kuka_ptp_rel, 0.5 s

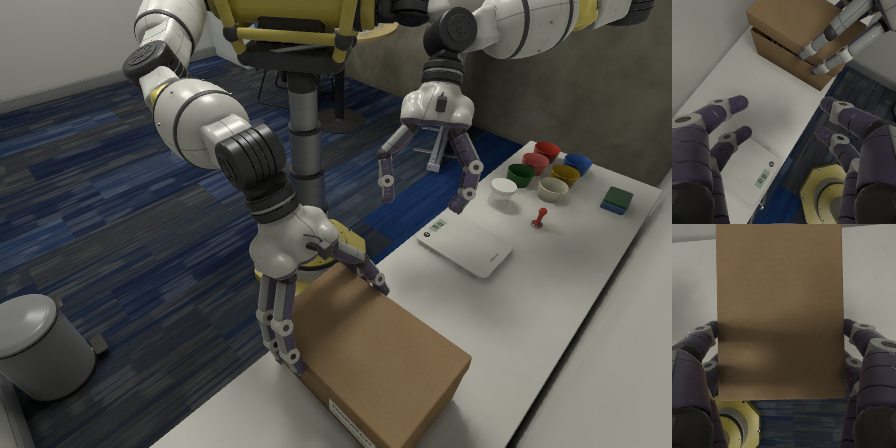R joints 78 -14 -72 41 -108 66 -94, 883 301 134, 22 43 -88, 83 -56 -6, 193, tips 30 -114 234, 29 105 236, -29 107 236, -29 -116 232. L joints 120 76 -121 140 -119 69 -21, 607 445 241, 57 -1 -82, -2 -100 0, 119, tips 29 72 235, 29 -72 235, -29 -72 235, -29 73 235. Torso joints 615. Camera 1281 392 754, -72 -15 -67, -21 98 0

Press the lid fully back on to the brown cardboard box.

R: PTP_REL {A1 -0.17, A2 -0.01, A3 -1.08, A4 1.52, A5 -1.22, A6 -0.54, A7 1.79}
R: GRIP(178.1)
L: GRIP(119.7)
